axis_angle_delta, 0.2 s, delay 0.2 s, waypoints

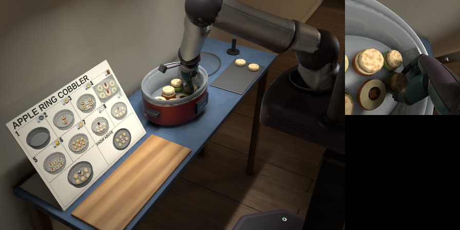R 529 -76 73, -16 -18 -97, 74 -67 0, 30, tips 15 15 125, 14 74 125, 6 45 62, -10 43 56, -22 42 51. Base. Camera -172 1027 890, 47 -66 -59, -82 -57 -2

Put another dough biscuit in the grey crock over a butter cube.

position: -0.1 0.1 0.1; rotation: -0.08 0.07 0.99 1.0; gripper: 3.6; thumb: 0.0 -0.5 0.0; index: 0.0 0.5 0.0; middle: 0.0 -0.1 0.1; ring: 0.0 0.0 0.0; little: 0.1 -0.2 0.2
base: 0.0 0.0 0.0
